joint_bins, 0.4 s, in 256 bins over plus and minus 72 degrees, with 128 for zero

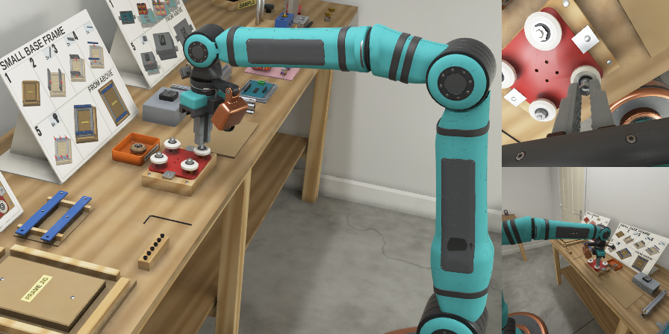R joints 0 4 96 0 79 -161, 700 1 87, 0 1 -100, -33 -94 0, 12. Camera -22 1576 944, 31 -82 -47, -92 -39 7

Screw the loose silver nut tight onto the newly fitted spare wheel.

128 128 129 128 127 128 0
